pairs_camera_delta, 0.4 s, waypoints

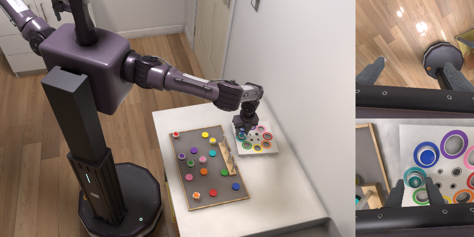R 316 71 1557, -2 64 77, 98 -14 14, 39. L -570 -509 1654, -2 64 77, 92 30 -23, 110. Base. Camera 1302, 2 -64 -77

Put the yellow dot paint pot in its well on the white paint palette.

R: position x=-19 y=-28 z=-35 rotation rx=-0.1 ry=+6.8 rz=+8.0 grip=+7 | L: position x=-1 y=+0 z=+0 rotation rx=+0.1 ry=+0.1 rz=-0.1 | base forward=+0 left=+0 turn_left=+0.0
